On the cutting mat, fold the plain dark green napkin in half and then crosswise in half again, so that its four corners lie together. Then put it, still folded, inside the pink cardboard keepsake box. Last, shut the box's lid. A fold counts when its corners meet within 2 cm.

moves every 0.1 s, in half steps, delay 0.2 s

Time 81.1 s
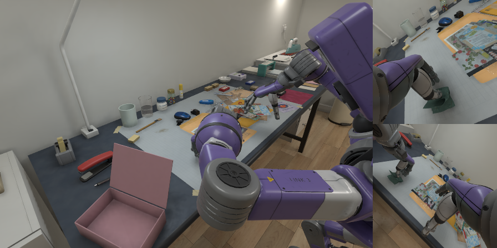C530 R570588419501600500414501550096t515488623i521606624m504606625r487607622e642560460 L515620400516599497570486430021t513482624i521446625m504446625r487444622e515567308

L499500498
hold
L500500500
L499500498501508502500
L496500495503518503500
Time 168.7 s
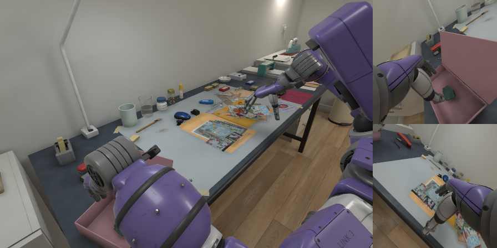C530 R571589419499600500414499551096t515488623i521606624m504606625r487607622e643559460 L453597331503600504576500435061t515491625i521415625m504414625r488413621e526578276

L512430508497534503500t501486499i500507500m500503500
L519438513498534501500t500498500i500501500
L524448519498534501500t500492499i500505500m500505500
L530464529498534501500t500506500i500497500m500501500
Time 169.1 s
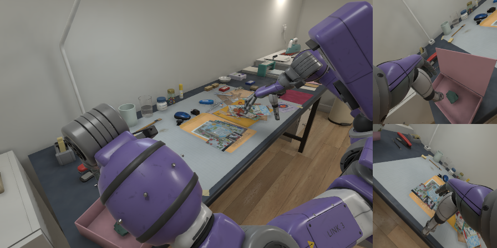C530 R571589419499600500414499551096t515488623i521606624m504606625r487607622e643559460 L455582333501600501558500418052t515486625i521420625m504417625r488419621e522574284

L539478540498534501500t500504500
L547490546498534501500e499498508
L554500551500534500500e497498503
L555502553502534499500
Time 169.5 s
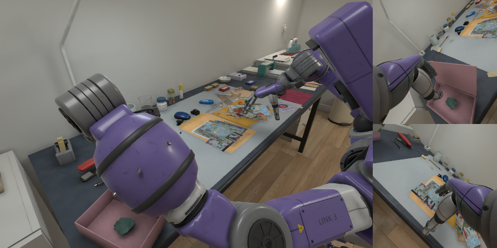C530 R571589419499600500414499551096t515488623i521606624m504606625r487607622e643559460 L462574338500600501536500407049t515484624i521421625m504420625r488419621e519570290

L553504552502534499500
L547506546499530498500
L539504540500524500500
L525500523502514499500
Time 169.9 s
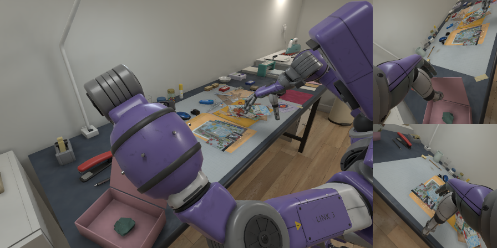C530 R571589419499600500414499551096t515488623i521606624m504606625r487607622e643559460 L473574349500600500511500401052t515486624i521420625m504420625r488419621e519571292

L509500508
hold
L497500500500500500500
L500500500
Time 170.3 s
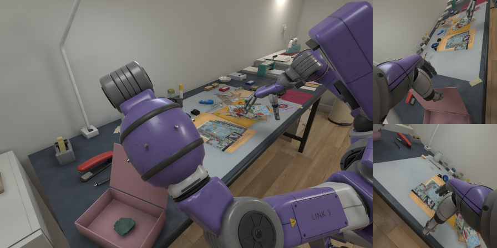C530 R571589419499600500414499551096t515488623i521606624m504606625r487607622e643559460 L478574355500600500499500400052t515486624i521420625m504420625r488419621e518571293

hold
L500500500e495504504
Re500500500 Le493514514
Le493520519
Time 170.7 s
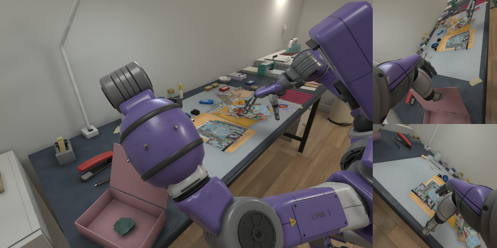C530 R571589419499600500414499551096t515488623i521606624m504606625r487607622e643559460 L478574355500600500499500400052t515486624i521420625m504420625r488419621e518571293

Le491522523
Le493522522
Le492522525
Le492522528
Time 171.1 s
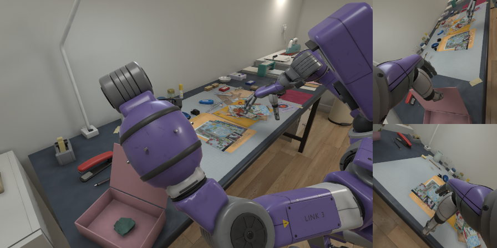C530 R571589419499600500414499551096t515488623i521606624m504606625r487607622e643559460 L478574355500600500499501400052t515486624i521420625m504420625r488419621e516575297

Le492522533
L500502500e493520529
L500520500e498516501
L500542500e505520472
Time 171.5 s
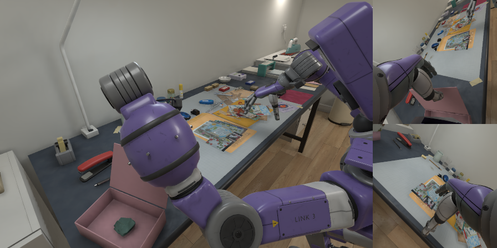C530 R571589419499600500414499551096t515488623i521606624m504606625r487607622e643559460 L478574355500600501499501400052t515486624i521420625m504420625r488419621e515580303

L499552496e511522457
L498554494e514520454
L490536479503500500500e512510461
L482514460506502500500e509504471
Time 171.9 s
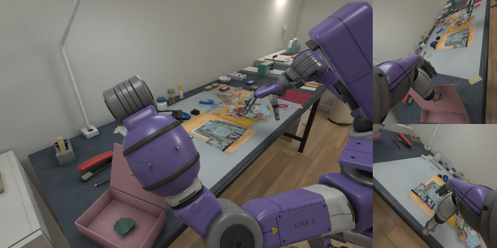C530 R571589419499600500414499551096t515488623i521606624m504606625r487607622e643559460 L478581355500600500499500400052t515486624i521420625m504420625r488419621e516584299

L477500448508500501500
L475496445513500500500
L476498444518500500500
L476500444524498501500
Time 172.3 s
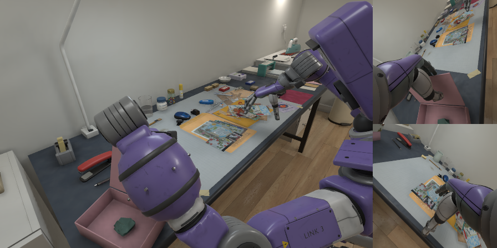C530 R571589419499600500414499551096t515488623i521606624m504606625r487607622e643559460 L475586348500600504499504400052t515486624i521420625m504420625r488419621e518586292

L475504443530496501500
L477506446534496503500
L480510449534496503500
L484510456531496500500e531504456
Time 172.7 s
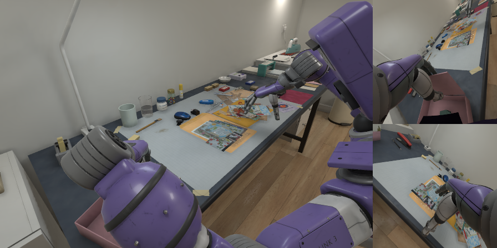C530 R571589419499600500414499551096t515488623i521606624m504606625r487607622e643559460 L470586337499598521500521402052t515486624i521420625m504420625r488419621e522586283

L485512463531496500500e521516472
L485516463531494500500e516532481
L485522460528492499500e512548492
L485528458527492501500e507554502
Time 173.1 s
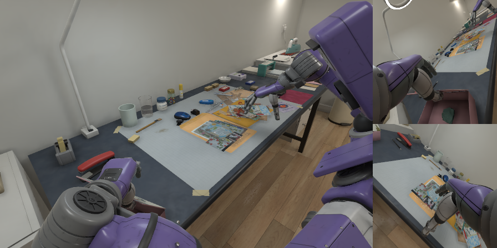C530 R571589419499600500414499551096t515488623i521606624m504606625r487607622e643559460 L466587329497591541502541409052t515486624i521420625m504420625r488419621e528587273

L482536457524494501500
L485544463516496500500
L487548472
L489546478
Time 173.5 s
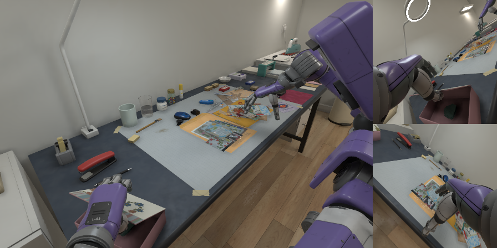C530 R571589419499600500414499551096t515488623i521606624m504606625r487607622e643559460 L462592320494579561507561421052t515486624i521420625m504420625r488419621e530598273

L492542481
L493536485
L497530490
L496524493
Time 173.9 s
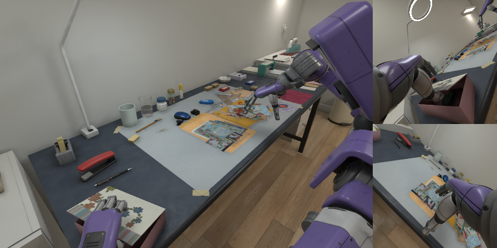C530 R571589419499600500414499551096t515488623i521606624m504606625r487607622e643559460 L460601315493577563508564423052t515486624i521420625m504420625r488419621e530601274

L498522494
L497516497
L499514498
L499512498
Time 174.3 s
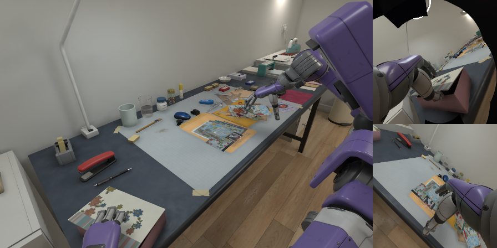C530 R571589419499600500414499551096t515488623i521606624m504606625r487607622e643559460 L459607313493577563507563423052t515486624i521420625m504420625r488419621e530602275

L499512498
L499512498
L502512499
L502512499
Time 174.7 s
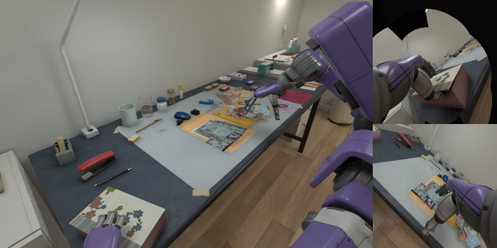C530 R571589419499600500414499551096t515488623i521606624m504606625r487607622e643559460 L459610313493577563507563423052t515486624i521420625m504420625r488419621e530602275

L500510500
hold
hold
hold
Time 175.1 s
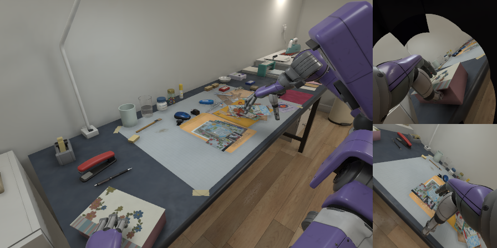C530 R571589419499600500414499551096t515488623i521606624m504606625r487607622e643559460 L459613312494577563507563423052t515486624i521420625m504420625r488419621e530604275

L490500482t500505500i500495500m500495500r500495500
L483496467499502498500t500511500i500489500m500489500r500489500
L486468475490504498500t500515500i500485500m500485500r500485500
L495442491480504498500
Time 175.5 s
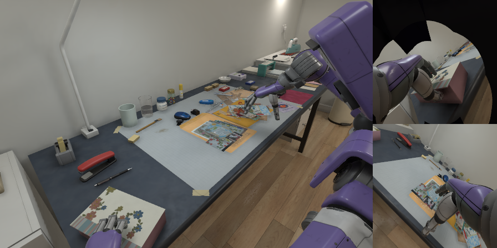C530 R571589419499600500414499551096t515488623i521606624m504606625r487607622e643559460 L458613311494577563507563423053t515487624i521419625m504419625r488419621e529602276

L500428500474504501500
L507420502474506504500
L514418501476506502500
L530416501477502504500
